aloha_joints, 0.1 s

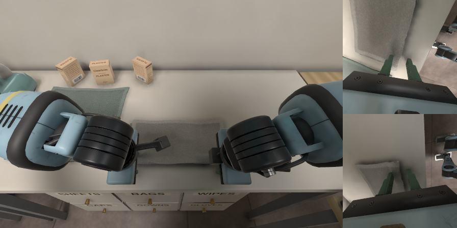R joints 123 36 -108 138 -114 80 15, 374 -129 848, 26 0 -97, -97 0 -26, 36. L joints 110 33 -94 135 64 -92 13, 374 99 848, 25 0 -97, -97 0 -25, 36. Torso joints 380. Base. Head 0 52. Camera 200 0 1275, 62 0 -78, 0 -100 0
[1.912, 0.568, -1.643, 2.357, 1.109, -1.611, 0.225, 0.32, 2.154, 0.636, -1.891, 2.407, -1.995, 1.402, 0.263, 0.33, 0.380, 0.000, 0.000, 0.000, -0.001, 0.899]

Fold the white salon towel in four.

[1.904, 0.570, -1.632, 2.340, 1.165, -1.600, 0.206, 0.35, 2.145, 0.642, -1.877, 2.385, -1.924, 1.388, 0.223, 0.36, 0.384, 0.000, 0.000, 0.000, 0.001, 0.900]
